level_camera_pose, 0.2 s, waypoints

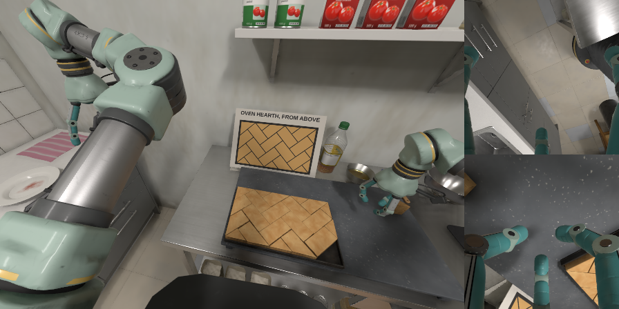R 477 478 328, 0 100 0, -98 0 -18, 37, tips 0 -27 147, 23 13 147, -23 13 147. L -364 247 430, 0 100 0, 99 0 -14, 142, tips 0 82 147, 71 -41 147, -71 -41 147. Base. Camera 627, 0 63 78, 100 0 0
R619619332500600500402500482037t500500500i500500500m500500500 L409562358500600500599500486142t500500500i500500500m500500500 B500500500

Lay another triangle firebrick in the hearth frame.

R635619337500600501406500465037 B500500499
